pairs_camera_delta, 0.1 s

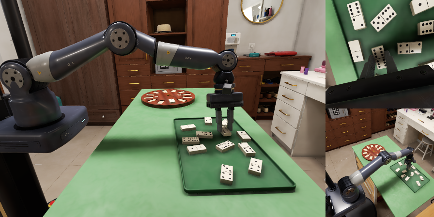R 216 67 605, 6 99 12, -100 6 -6, 26. Base. Camera 316, -4 -93 -35

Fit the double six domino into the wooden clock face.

position x=-3 y=-26 z=+5 rotation rx=-0.1 ry=-2.6 rz=-0.9 grip=-10 | base forward=+0 left=+0 turn_left=+0.0
